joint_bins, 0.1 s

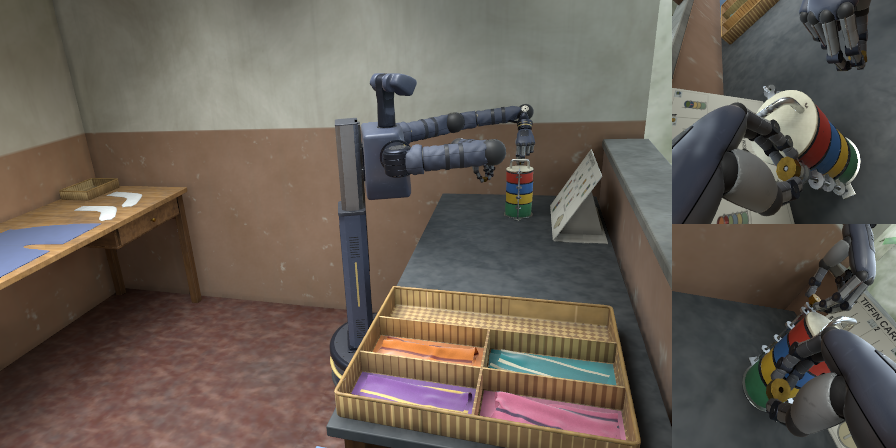R joints 93 11 -98 115 38 -76 89, 470 113 962, 22 11 -97, 87 42 25, 16, tips 15 31 124, 24 62 125, 6 61 125, -10 43 56, -22 42 51. L joints 94 22 -87 36 126 -96 -88, 642 184 1008, -1 0 -100, 27 96 -1, 17, tips 15 -28 124, 24 -59 125, 6 -61 125, -10 -43 56, -22 -42 51. Torso joints 650. Base. Camera -106 -2141 1630, -4 94 -34, 100 1 -8

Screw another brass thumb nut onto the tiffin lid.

128 128 128 128 128 128 128 3 127 129 128 128 128 128 129 128 129 128 128 128 128 128 128 128 128 128 127 128 128 128 6 128 128 128 128 128 128 128 128 128 128 128 128 128 128 128 128 128 128 128
